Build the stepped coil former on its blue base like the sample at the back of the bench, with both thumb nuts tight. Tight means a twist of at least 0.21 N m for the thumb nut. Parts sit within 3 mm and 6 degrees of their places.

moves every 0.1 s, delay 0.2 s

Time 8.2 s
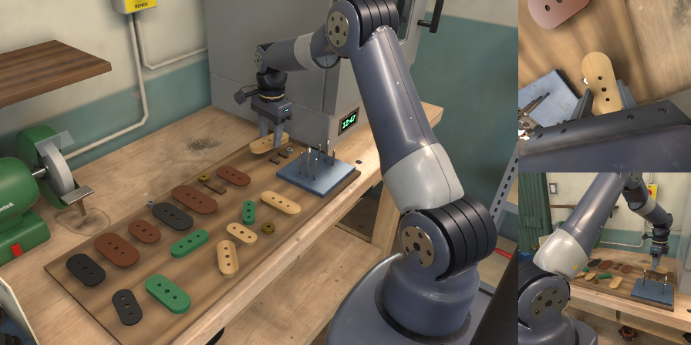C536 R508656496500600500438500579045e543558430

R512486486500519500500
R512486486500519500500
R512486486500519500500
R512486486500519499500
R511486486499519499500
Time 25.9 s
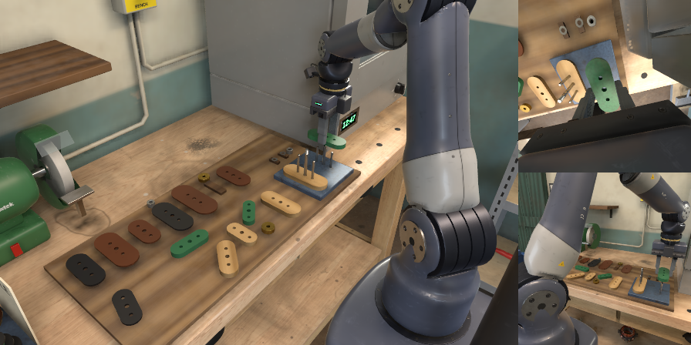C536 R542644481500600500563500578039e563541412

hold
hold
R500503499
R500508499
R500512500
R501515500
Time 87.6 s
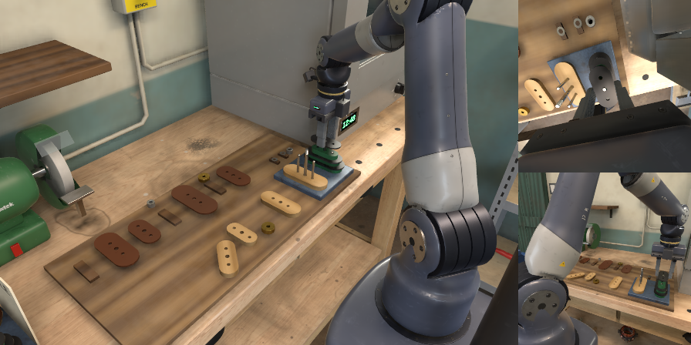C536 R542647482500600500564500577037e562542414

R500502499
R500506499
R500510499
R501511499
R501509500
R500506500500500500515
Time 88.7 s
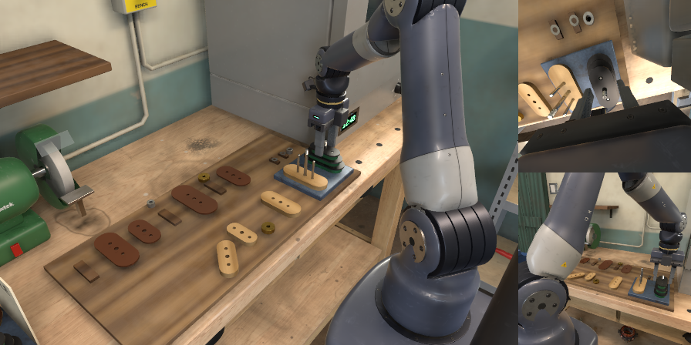C536 R542653482500600500564500577046e561543416

R500493499
R499486498
R496478497
R492474496
R480480492
R468492488500500500484
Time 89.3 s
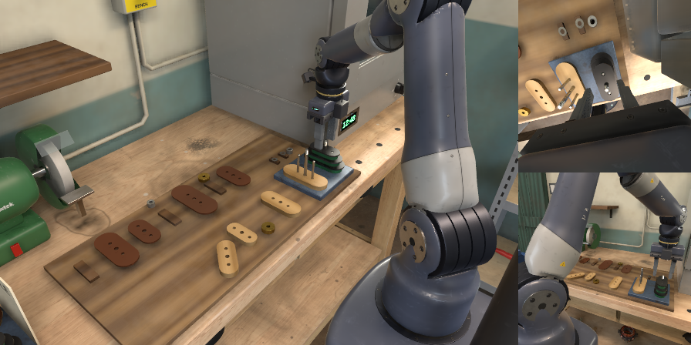C536 R541646481500600500564500577046e562542413

R458501483
R453505481
R451507480
R450507480
R450507481
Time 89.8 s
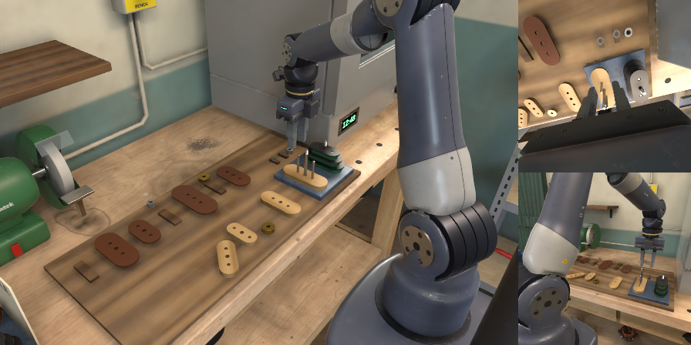C536 R520644473501600500564499577030e555541409

R451506482
R450507482
R450508482
R450509482
R451509482
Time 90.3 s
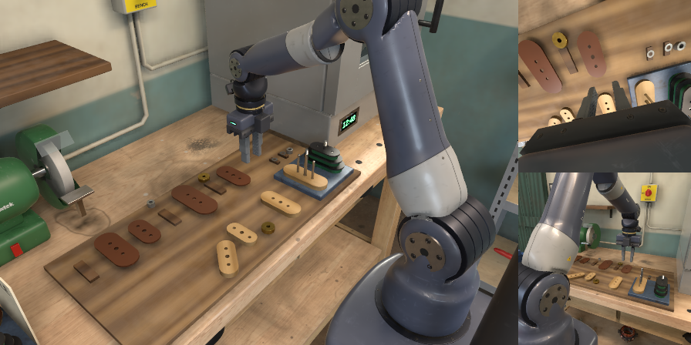C536 R492648463501600500564499577030e543545409

R450509482
R450509482
R451510481
R453510480
R453509481
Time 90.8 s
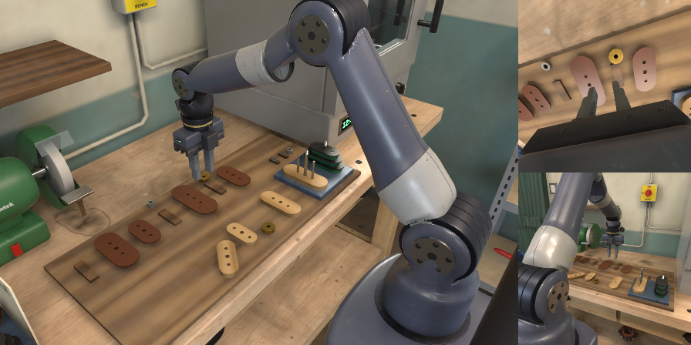C536 R465653453501600500564499577030e526553409

R453508482
R460508486
R469509490
R483509495
R494508497
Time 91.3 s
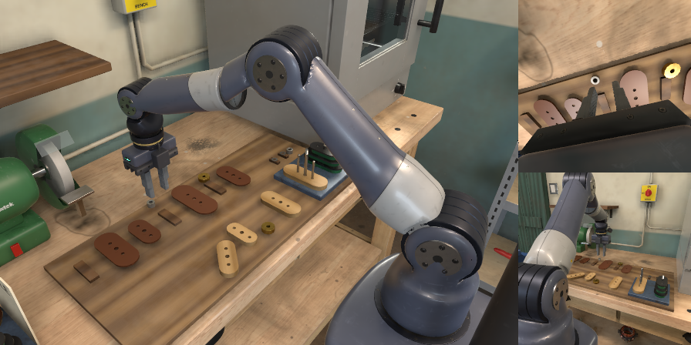C536 R440658444501600500564499577030e510566407

R499505499
hold
hold
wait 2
R502499501
hold
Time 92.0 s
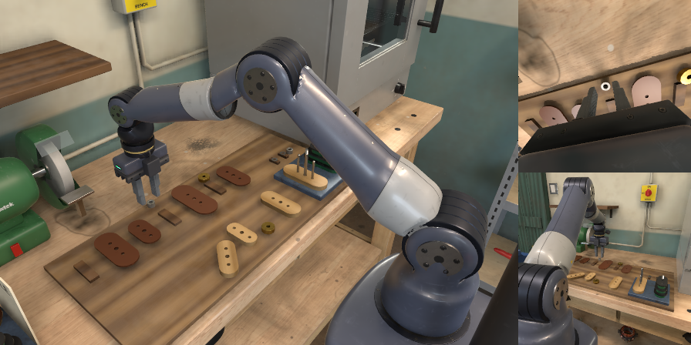C536 R437662442500600500564500577030e507571407

R502498501
hold
R502499500
hold
R501500500
R501504499
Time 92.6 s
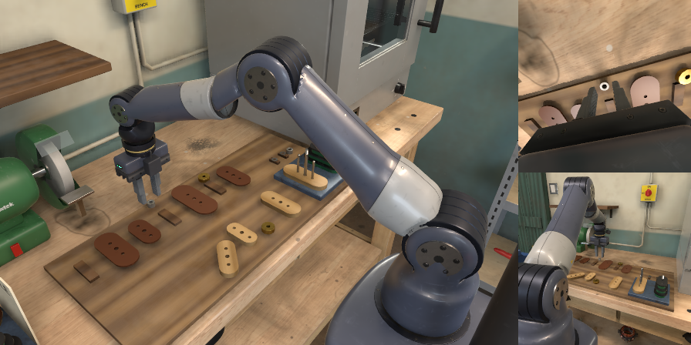C536 R437662443500600500564500577030e507571407

R502509499
R502510499
R501507499
R501503500
R501500500
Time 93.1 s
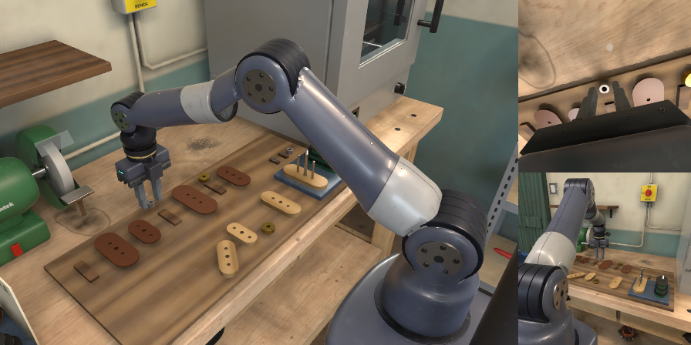C536 R437665443500600500564500577030e506572407

R501499500500500500470
hold
hold
hold
hold
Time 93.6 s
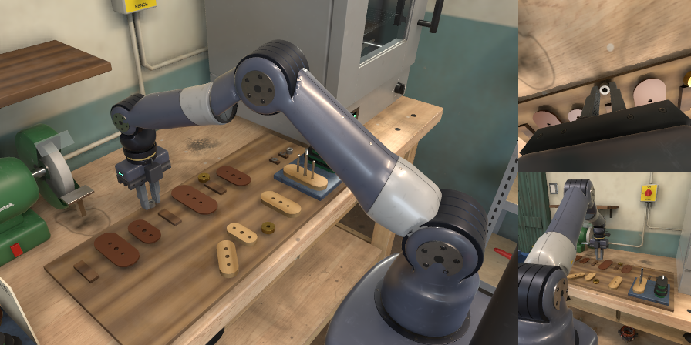C536 R437666442501600500564500577018e506572407

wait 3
R502493501
R505486502
R514482504
R525484507
R537486512
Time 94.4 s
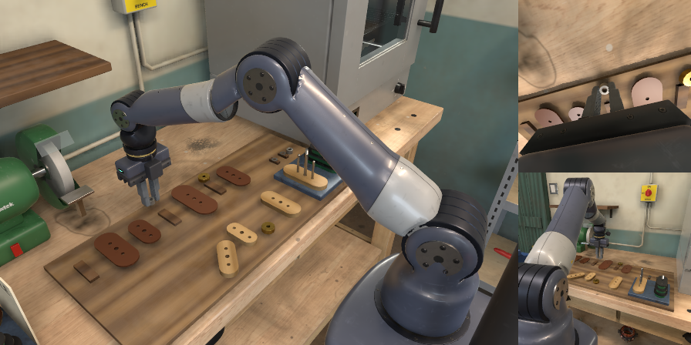C536 R438663443500600500564500577017e507570407

R547488516
R551490518
R551491519
R552491519
R553490518
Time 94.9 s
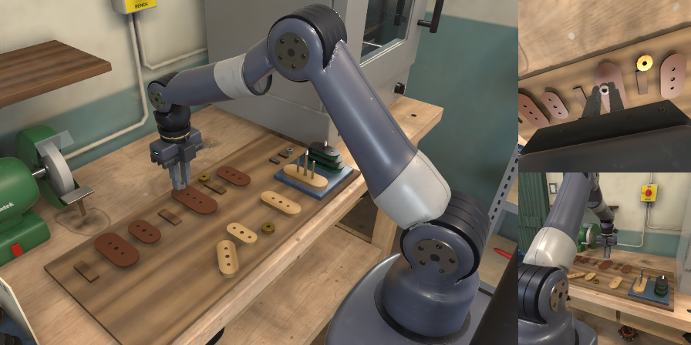C536 R458656450500600500564500577017e520558408

R553490518
R551490518
R550490518
R549490518
R549490519
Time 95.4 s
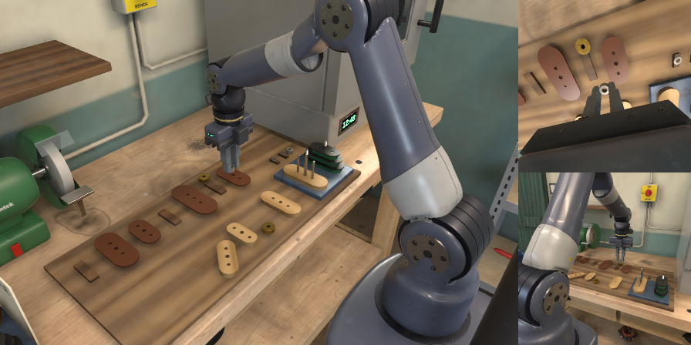C536 R486651460500600500564500577017e537547410

R550490520
R552490521
R552490520
R550491518
R549491517
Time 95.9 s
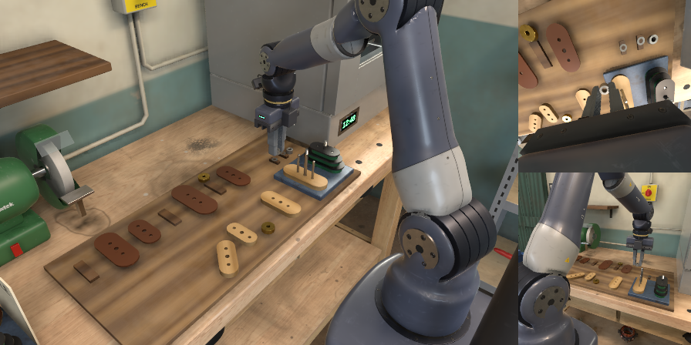C536 R513646471500600500564500577017e551542410

R544493515
R538495513
R527497509
R516499505
R507501502
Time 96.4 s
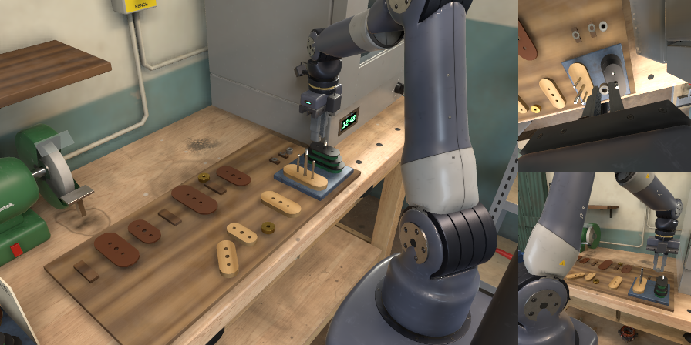C536 R538642480500600500564500577017e561540411

R502502501
R500502500
R500501500
hold
hold
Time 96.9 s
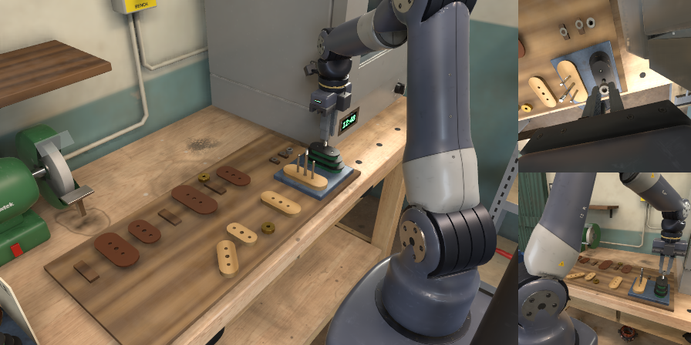C536 R542643482501600500564500577017e563541412

hold
hold
R500500499
hold
R500500499
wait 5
R500501500
R500502500
R500503499
R500504499
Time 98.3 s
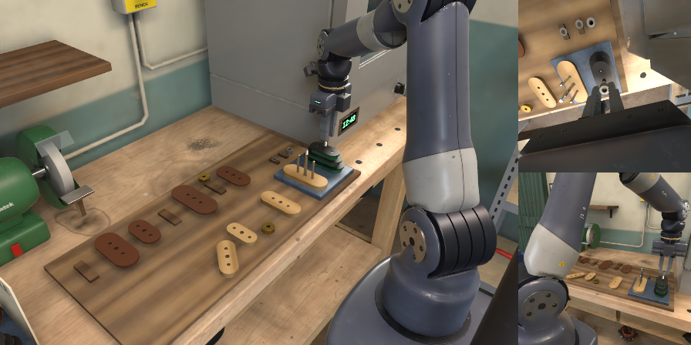C536 R542643482500600500564500577017e562541412

R500504500
R500504500
hold
hold
hold
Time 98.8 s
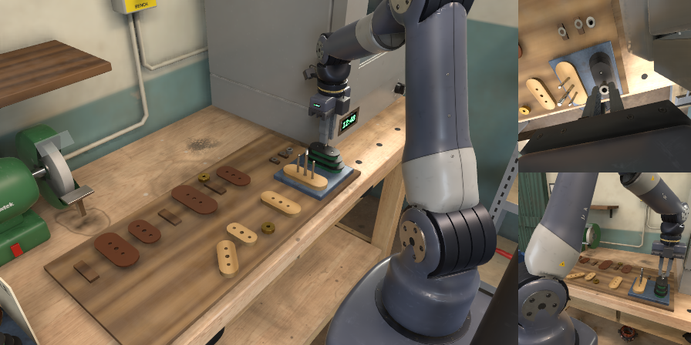C536 R542646482500600500564500577017e562541413

R500504499
R500508499
R501510500
R501509500500500501514
R501506500500500501510
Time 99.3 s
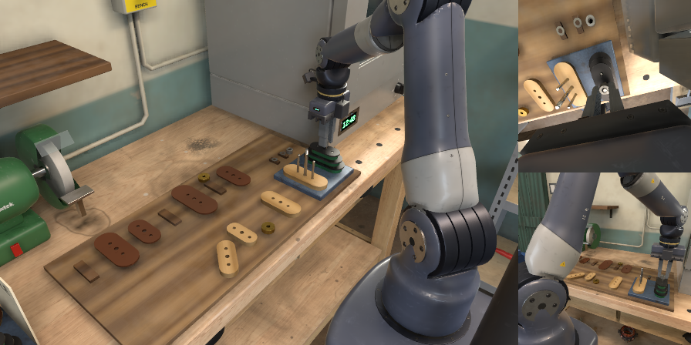C536 R542648482501600500564500577017e562542414

hold
R500500499
hold
hold
hold
